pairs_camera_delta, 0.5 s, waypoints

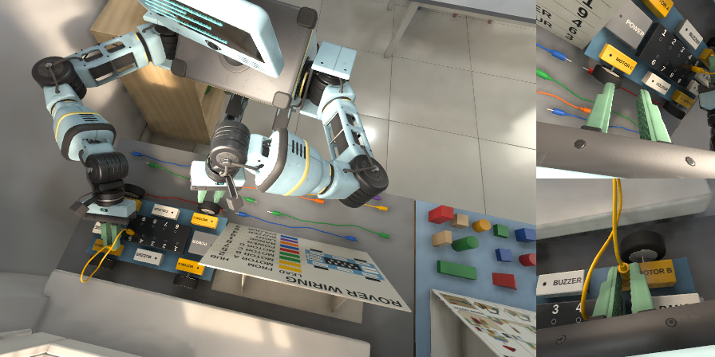R -407 170 733, -12 95 30, -99 -12 1, 12. L -145 46 688, -36 52 78, -91 -3 -40, 28. Base. Camera 1565, 5 -39 -92

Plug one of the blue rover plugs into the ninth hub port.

R: position x=+0 y=+2 z=+2 rotation rx=+1.0 ry=+0.2 rz=+0.0 grip=+15 | L: position x=+0 y=+2 z=+0 rotation rx=+0.1 ry=+0.0 rz=+0.0 | base forward=+0 left=+0 turn_left=+0.0
